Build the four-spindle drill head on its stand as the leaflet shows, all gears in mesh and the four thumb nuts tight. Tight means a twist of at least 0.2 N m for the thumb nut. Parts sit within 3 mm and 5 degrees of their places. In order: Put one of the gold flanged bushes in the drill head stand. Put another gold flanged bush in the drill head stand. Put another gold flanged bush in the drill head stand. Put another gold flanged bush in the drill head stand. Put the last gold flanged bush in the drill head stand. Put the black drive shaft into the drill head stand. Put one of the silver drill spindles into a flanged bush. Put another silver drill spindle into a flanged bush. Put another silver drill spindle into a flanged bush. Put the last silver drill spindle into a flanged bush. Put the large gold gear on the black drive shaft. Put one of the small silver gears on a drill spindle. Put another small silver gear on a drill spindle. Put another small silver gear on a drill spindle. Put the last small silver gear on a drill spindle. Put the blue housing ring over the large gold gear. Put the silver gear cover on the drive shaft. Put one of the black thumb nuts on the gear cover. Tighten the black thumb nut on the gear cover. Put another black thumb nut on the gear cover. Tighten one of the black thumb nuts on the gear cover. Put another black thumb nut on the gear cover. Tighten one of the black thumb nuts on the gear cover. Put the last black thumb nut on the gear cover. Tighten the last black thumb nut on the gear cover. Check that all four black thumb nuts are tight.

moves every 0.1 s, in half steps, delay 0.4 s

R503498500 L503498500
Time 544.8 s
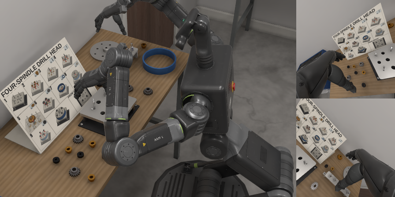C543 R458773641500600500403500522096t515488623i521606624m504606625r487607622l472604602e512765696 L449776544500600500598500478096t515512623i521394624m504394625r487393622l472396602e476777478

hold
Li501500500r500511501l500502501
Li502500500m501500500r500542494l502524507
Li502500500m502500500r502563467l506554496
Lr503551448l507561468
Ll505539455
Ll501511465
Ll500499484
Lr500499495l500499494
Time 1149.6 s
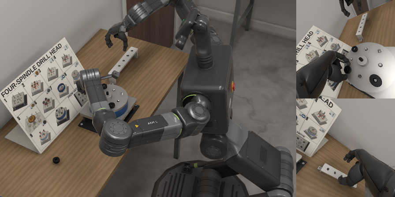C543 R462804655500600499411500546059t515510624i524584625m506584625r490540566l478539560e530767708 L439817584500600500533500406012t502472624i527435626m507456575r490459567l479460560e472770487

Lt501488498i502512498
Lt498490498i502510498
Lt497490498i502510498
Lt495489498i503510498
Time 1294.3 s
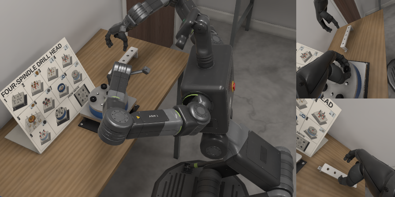C543 R462804655500600499411500546059t515510624i524584625m506584625r490540566l478539560e530767708 L469818594500600500523500403017t516470624i524438625m506437625r490457556l478458551e472763492

L502498499500520500500
L502498499500520500500
L503498500500522500500
L503498500500524500500
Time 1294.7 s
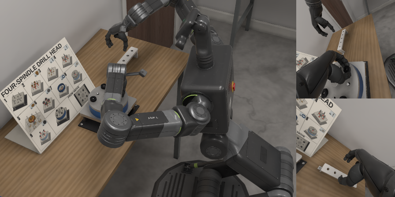C543 R462804655500600499411500546059t515510624i524584625m506584625r490540566l478539560e530768708 L469818594500600500507500400017t516470624i524438625m506438625r490457556l478458551e471765492

L503498500500522500500
L503498497500522500500
L503498497500522500500
L503498497500522500500t499464483
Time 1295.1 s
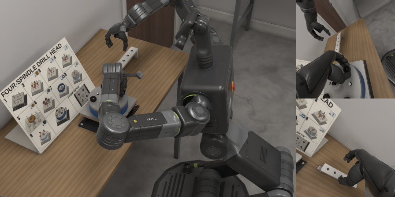C543 R462804655499600499411500546059t515510624i524584625m506584625r490540566l478539560e530768708 L469818594500600500492500400017t516470624i524438625m506438625r490457556l478458551e469769492

L504498499500522500500e494506511
hold
L504498499500506500500
hold
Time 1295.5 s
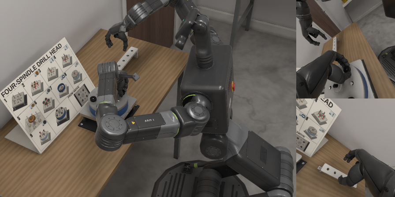C543 R462804655500600499411500546059t515510624i524584625m506584625r490540566l478539560e530768708 L469818594500600500477500403017t517469624i524437625m506438625r490457556l478458551e468772494

hold
hold
hold
hold
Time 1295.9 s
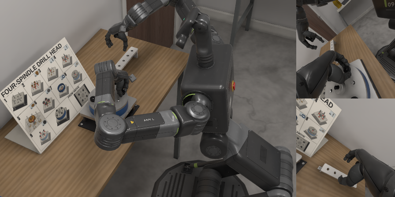C543 R462804655500600499411500546059t515510624i524584625m506584625r490540566l478539560e530767708 L469818594500600500467500406017t517470624i524437625m506438625r490457556l478458551e467773495

hold
Lt498464483m499517491
Lt499471488i498515495m499514493
Lt498488497i499506499m500506498
Lt500501500i500499500m501500500
Lt500501500m501499500
L503498497t500501500i500498500m501498500
Lt499501500i500498500m500498500
Lt499505500i500495500m500495500r500500501l500500501
Lt498508500i500493500m500491500r500502503l501502503
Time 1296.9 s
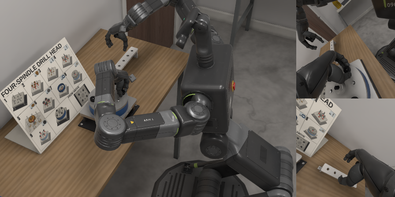C543 R462804655500600499411500546059t515510624i524584625m506584625r490540566l478539560e530767708 L470818594500600500467500406019t517471625i524437626m506437625r490457556l478458551e467773495

Lt498506500r500502506l500501503
Lt499502500m500497500r500501504l501502505
Ll500500503
Lr500500502l500500503
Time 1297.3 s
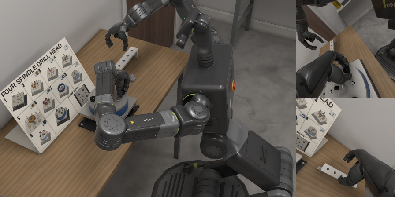C543 R462804655500600499411500546059t515510624i524584625m506584625r490540566l478539560e530767708 L470818594500600500467500406028t517475625i524433625m506432625r490457557l478458552e467773495

Ll500500502
Lr500500502
Lr500500502
Lr500500502l501500501
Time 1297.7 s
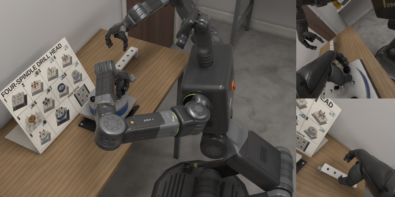C543 R462804655500600499411500546059t515510624i524584625m506584625r490540566l478539560e530767708 L470818594500600500467500406036t516479625i524428625m506427625r490459562l478460557e467773495

L502498499500496500500
L502498499500490500500r500501501
L502500499500484500500r500501501l500501501
L501500502500478500500
L501498502500472500500
Rl501500500 L500498500500468500500
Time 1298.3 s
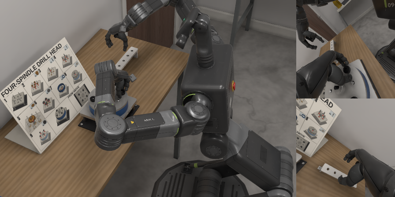C543 R462804655500600499411500546059t515510624i524584625m506584625r490540566l478539560e530767708 L470818594500600500468500405036t516479625i524428625m506428625r490459565l479460559e467773495

L502498499501466502500e515472490
L502498499501466502500
L502498499500466500500
L501498502500464500500
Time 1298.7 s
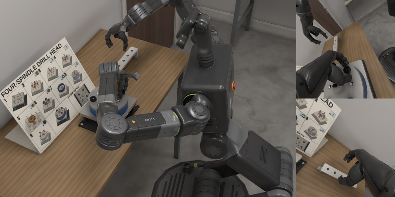C543 R462804655500600499411500546059t515510624i524584625m506584625r490540566l478539560e530767708 L470818594500600500485500401036t515479625i524428625m506428625r490460566l478461560e468770494

L501498502500468500500
L503498500500472500500
L503498500500480500500
L502498499500486500500
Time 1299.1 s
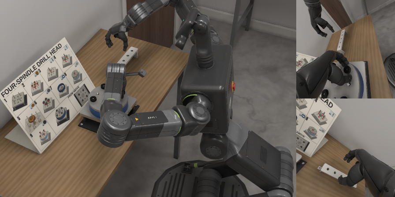C543 R462804655499600499411500546059t515510624i524584625m506584625r490540566l479539560e530767708 L469818594500600500510500401036t515479625i524428625m506428625r490460566l478461560e471765492

L502498499
hold
hold
hold
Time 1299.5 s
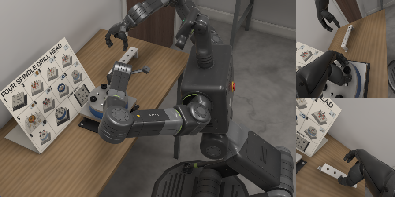C543 R462804655500600499411500546059t515510624i524584625m506584625r490540566l479539560e530767708 L469818595500600500528500404036t515479625i524428625m506428625r490460566l479461560e472761493

Lt500494500i500505500m500505500
hold
Li500505500m500505500
Li500505500m500505500
Lt499500500i500505500m500505500
Li500505500m500505500
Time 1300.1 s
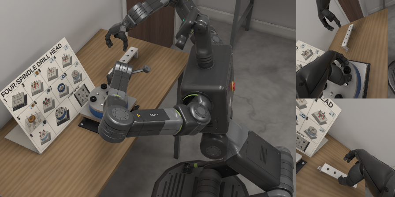C543 R462804655500600499411500546059t515510624i524584625m506584625r490540566l479539560e530767708 L469818595500600500530500405031t515476625i524430625m506430625r490460566l479461560e472761493

Li500506500m500505500
Li499506500m500503500
Lt501485496i498506498m500506497r500499499l500499499
Lt503470490i497511495m499512494r500500497l501500497
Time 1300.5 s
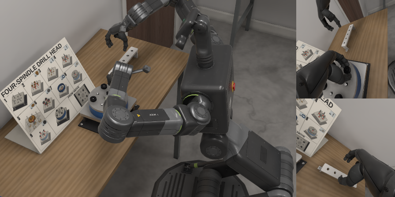C543 R462804655500600499411500546059t515510624i524584625m506584625r490540566l479539560e530767708 L469818595500600500530500405023t515475625i524437626m506436626r490460566l479461560e472761493

Lt505459482i497518492m499517491l501500497
Li497518492m499517491r500500497l501500497
Li497520492m500518491r500500497l500500497
hold
Lr500500497l500500498
L503498500500502500500i494518492r500499497l500499498
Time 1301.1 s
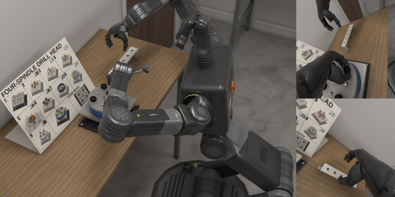C543 R462804655500600499411500546059t515510624i524584625m506584625r490540566l479539560e530767708 L469818595500600500530500405018t515472624i524439625m505439625r490460564l479461558e472761493

L503498500501510502500
L503498500501516502500
L502498499500516500500t504461482i497520492r500499498l500499498e499506498
L502498499500516500500e498504501
